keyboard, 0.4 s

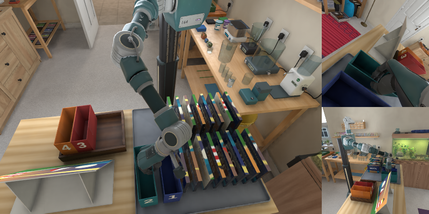R -24 637 236, 11 99 3, -98 11 -19, 0, tips 15 38 124, 23 52 125, 6 52 125, -10 41 65, -22 39 59. Base. Camera 757, 1 76 65, 100 -1 0

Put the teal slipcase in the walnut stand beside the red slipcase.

> r11 k2 j11 thumb 1 11 -6 index -1 -7 -4 middle 0 -6 -4 ring 0 0 -3 little 1 0 -3
